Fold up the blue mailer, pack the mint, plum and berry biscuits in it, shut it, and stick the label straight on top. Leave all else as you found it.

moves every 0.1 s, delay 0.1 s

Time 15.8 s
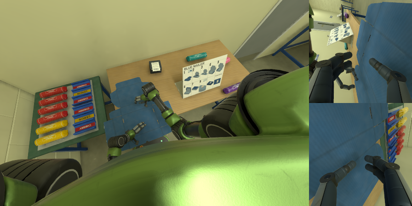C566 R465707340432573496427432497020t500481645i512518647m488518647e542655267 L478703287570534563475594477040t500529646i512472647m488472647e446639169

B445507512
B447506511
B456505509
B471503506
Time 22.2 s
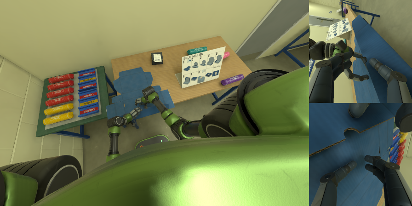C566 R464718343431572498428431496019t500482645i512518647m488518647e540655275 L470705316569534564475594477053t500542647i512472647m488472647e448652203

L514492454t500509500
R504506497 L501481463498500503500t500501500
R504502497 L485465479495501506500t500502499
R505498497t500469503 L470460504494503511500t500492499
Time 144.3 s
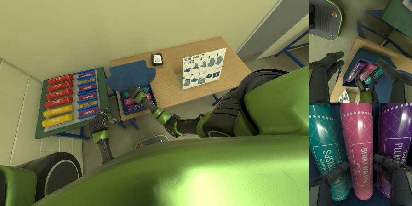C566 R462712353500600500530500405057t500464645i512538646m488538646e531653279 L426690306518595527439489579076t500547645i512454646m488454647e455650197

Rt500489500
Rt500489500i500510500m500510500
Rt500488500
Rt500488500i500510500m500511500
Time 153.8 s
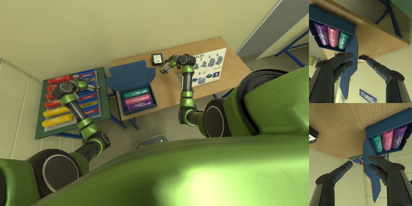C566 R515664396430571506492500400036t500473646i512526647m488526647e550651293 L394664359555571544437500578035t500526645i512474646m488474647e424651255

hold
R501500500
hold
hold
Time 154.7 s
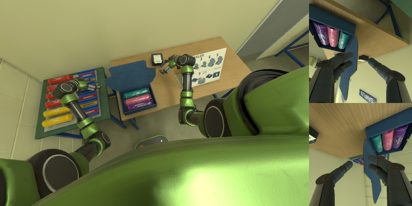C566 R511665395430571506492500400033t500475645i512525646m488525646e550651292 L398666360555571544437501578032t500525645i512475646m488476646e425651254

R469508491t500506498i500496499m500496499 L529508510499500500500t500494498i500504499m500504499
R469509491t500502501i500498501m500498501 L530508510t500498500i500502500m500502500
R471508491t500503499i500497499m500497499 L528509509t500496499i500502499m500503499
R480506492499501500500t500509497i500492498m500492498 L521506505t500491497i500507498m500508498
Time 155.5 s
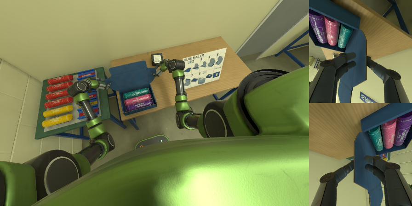C566 R500669392430571507489499401018t500482645i512517646m488518646e546653287 L409669364554571544435502576018t500517645i512481646m488482647e431652253

R501500497500502500500t500503500 L501499497500498500500t500496501m500505500
R501499497500503500500t500504500i500496500m500496500 L501499497500498500500t500496500i500504500m500505500
Rt500505500i500494500m500494500 L502499497500497500500t500495500i500504500m500505500
R501498497500502500500 L502499497t500494500i500504501m500505500
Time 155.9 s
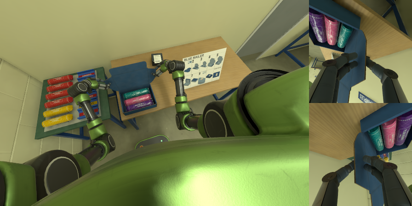C566 R500669391430571509486499401009t500486645i512513647m488513647e546653286 L410669363553571546433502575009t500513646i512486646m488488647e431653251

R501499495500503500500t500505500i500495500m500495500 L502500496500496500500t500499500i500504501m500505500
R501500489501510500500t500500499i500494500m500499500 L505500491501491500500i500504500m500500499
R500501483502516500500t500503499i500498499m500497499 L509500486502484501500i500506499m500500499
R500501477503521501500t500511495i500493497m500491496 L513501481503479501500i500506499
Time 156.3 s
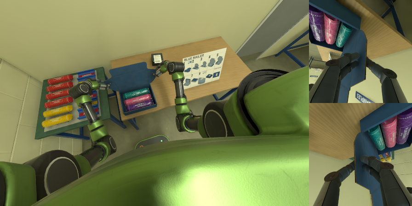C566 R500669388432571516477500403005t500487646i512507647m488511647e547654280 L411669361548571551427501568007t500514646i512490647m488489646e435654246

R498501475504523502500t500521490i500488493m500485493 L516501480504477501500i500505500
R496501474505524503500t500525487i500485492m500482491 L518501480505476501500t500492497i500503499m500504499
R493501475505524503500t500523488i500489494m500481491 L519502482506476501500t500483492i500508496m500511496
R492501475505523503500t500522488i500491495 L520503483506477500500t500475487i500513492m500517493
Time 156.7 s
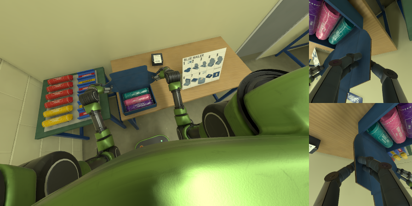C566 R500670381437568537451503413000t500490645i512502644m488509646e548656265 L415670355531569566411497545003t500513646i512496645m488490646e442656233

R490502476505523503500 L521503485506477500500t500475487i500512493m500516493
R488502478505523504500i500489495m500485493 L523502488506477499500
R485502480505523504500t500521489i500488494 L523502491506477499500t500479489i500511494m500513494
R484502483504523505500 L523502495506477499500i500513493m500511494
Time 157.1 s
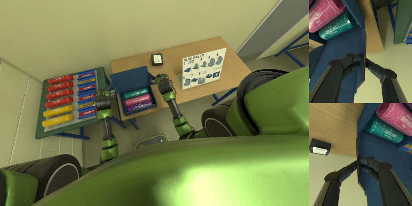C566 R496671374450564559427505432000t500490644i512504644m488505645e552656256 L422671351509563577401495515000t500510644i512496644m488495645e445656223

R482502485504523505500i500486493m500488495 L523502497505477499500m500509495
R481501488503523505500 L523502500505477498500i500515492
R481502489503522504500i500484492m500490495 L522502501505478498500
R488506487508515505500 L518506495509485500500i500518491m500506497
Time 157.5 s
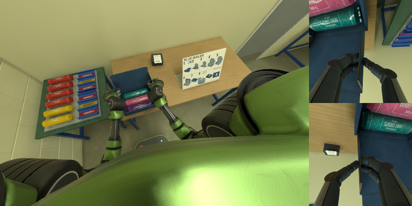C566 R492672370463559571412503452000t500490644i512506645m488504645e553656258 L428672351491559580400497491000t500510644i512494645m488497644e443656224

R496512483513508505500i500482490m500492495 L514512487514492503500
R503517479517502506500 L511517479517498505500i500520490m500505498
R505520477519500506500 L511520478518501506500
R504521479520499506500 L510523480519501506500
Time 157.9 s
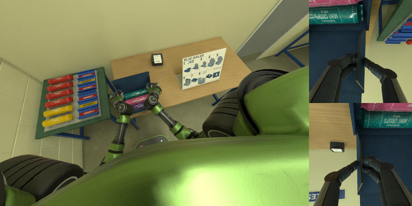C566 R492676364466544583409505460000t500491644i512506645m488504645e559655253 L431675346482544588402495482000t500510644i512493646m488497644e441655216

R503523481520499505500i500480490m500493497 L509525482519501506500i500520489
R503524483519499505500 L508526483519501507500
R503525484519498505500 L508528484518502507500
R502526486520498505500 L507529486518502507500t500480490i500521488m500504498
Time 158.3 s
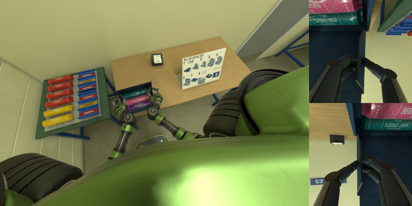C566 R494683358464522591408508461000t500491644i512507645m488503645e565654251 L433682340479521595402492480000t500510644i512493645m488497644e438654210

R501527487520499505500 L507530489518502506500
R501527489520499506500t500520490i500479489m500494497 L506531490518501506500
R500525490518499505500 L506530492517501506500
R499517493513499504500 L504522496512501505500
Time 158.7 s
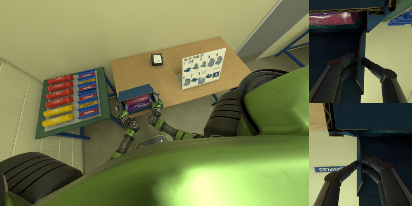C566 R495692354463498593408510463000t500490644i512507645m488503645e563655253 L434691335479498598403490479000t500510644i512494645m488497644e437655212

R498508497 L503513499
R497501499503499500500i500478487m500495497 Li500522487m500503499
hold
hold
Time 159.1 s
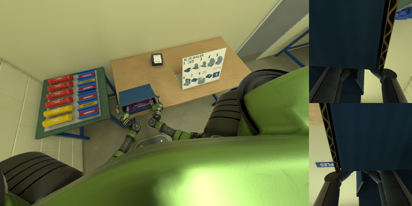C566 R495695353462492592408511463000t500490644i512507646m488503645e561655254 L435693334479492597403489478000t500510644i512494645m488497644e438655214

hold
R499498500t500515493i500482491m500497499 L501503502
Rt500505498i500494498m500499500 L500503502
R500498501t500499500i500501500m500501500 L499503502i500523486m500503499
R501498501 L498503501
Rt500499500i500502500m500502500 L498503501
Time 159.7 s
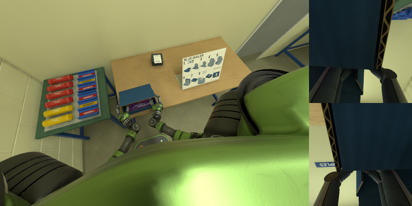C566 R496694353462492592408511463001t500488645i512508646m488504645e561655254 L434693334479492598403489479000t500510644i512494645m488497644e438655214

R502499500t500501500i500500499m500501500 L498502501
R505500493t500496499i500505500m500506500 L499502501
R509501485m500507500
R512502474t500493500i500508501m500511501 Lt500481491
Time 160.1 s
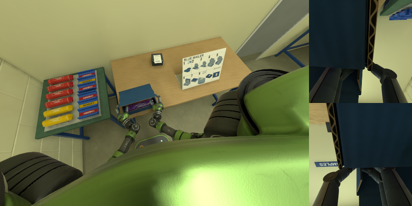C566 R497694352462492592408511463007t500485645i512511646m488507645e563655253 L434694334480492598403489479000t500510644i512495645m488496644e438655213

R517501469498500501500t500494500
R529491474490499503500t500493500i500506500m500508501
R541479485480498506500t500496500i500505500m500507501
R546466496472497509500t500499500i500504500
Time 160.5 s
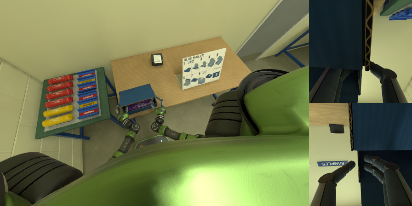C566 R504693343461497592408507462023t500477645i512518646m488517646e577651247 L434694334480492598403489479000t500510644i512495645m488496644e439655214

R542458503468496513500t500499500i500505500m500505500 Li500523485
R530453506468496515500m500503500
R518451509471496517500i500503500m500503500
R505450511472496519500t500498500i500503500m500503500
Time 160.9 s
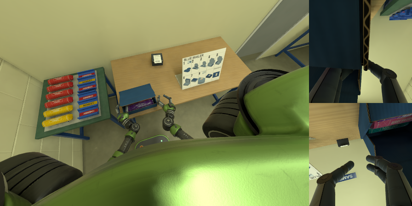C566 R517679344455528585411475462030t500476645i512523646m488523646e580643224 L433694334480492598403489479000t500510644i512495645m488496645e438655214

R496451513473496521500
R485453512472494523500t500497500i500503500m500504500
R476455511471493524500t500498500m500502500
R469459509471491524500t500496500i500504500m500504500
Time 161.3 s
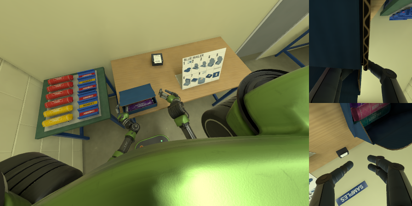C566 R516665348445539574421446470035t500473645i512525646m488526646e564647225 L434694334480492598403489479000t500510644i512495645m488495645e438655214

R464464506470490524500t500498500i500502500m500501500
R462470502470489523500t500496500i500504500m500504500
R461475498469489523500t500499500i500501500m500502500 Lt500482492
R462482494468489522500t500496500i500504500m500504500
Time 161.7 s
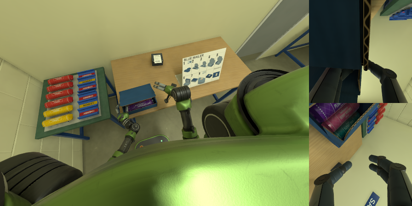C566 R504652349426542553443419486042t500470645i512529646m488528646e553655246 L434694334480492598403489479000t500510644i512495645m488495645e438655214

R465488490468489521500t500499500i500501500m500501500 Li500524484
R469495485469489521500t500496500i500504500m500504500
R474501480472491522500
R482510480476494517500i500503500
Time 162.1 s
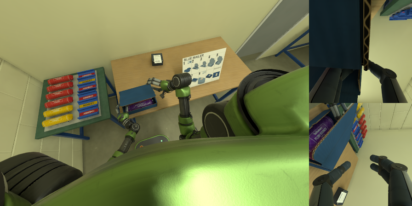C566 R491648345411536528466407512047t500467645i512531646m488531646e550656259 L434694334480492598403489479000t500510644i512495644m488495645e438655213

R491521483482497509500
R499528487486500503500
R503531489487503500500
R504531491485506500500
